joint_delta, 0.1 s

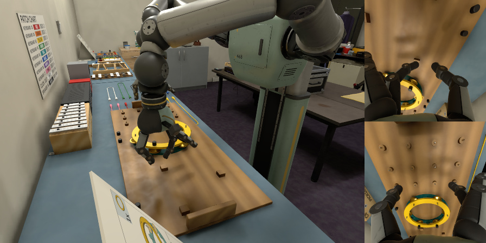R joints 122 35 -121 110 -71 20 -14, 506 -191 938, 0 0 -100, -100 9 0, 100, tips 0 -60 145, 23 100 131, 0 58 147, -23 103 129. L joints 114 26 -126 79 -70 27 -32, 618 226 906, -2 0 -100, 99 12 -2, 26, tips 0 23 145, 23 -103 129, 0 -21 147, -23 -98 133. Torso joints 660. Base. Camera 769 685 1239, -39 -81 -43, -90 44 0

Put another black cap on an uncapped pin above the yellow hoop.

R500500500500500500500501t500500500i500503497m500500500r500500500 L483473467386497544430501t500500500i500501501m500500500r500496496 B500500500
